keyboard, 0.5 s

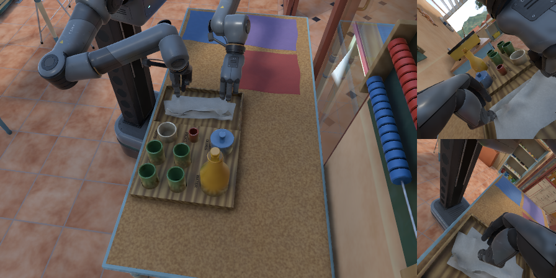R -101 745 751, -3 98 -20, 14 21 97, 19, tips 17 29 124, 25 64 125, 6 64 125, -13 40 66. L 64 737 728, -2 99 -13, 13 13 98, 18, tips 17 -29 123, 25 -64 124, 6 -64 125, -13 -41 67. Base. Camera 836, 0 81 59, 100 0 0

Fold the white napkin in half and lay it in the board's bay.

R> a11 f7 i3 q2 x13 thumb 0 8 0 index -1 -6 0 middle 0 -6 0 L> d1 f7 s4 i2 x11 thumb 0 -6 0 index 0 5 0 middle 0 7 0
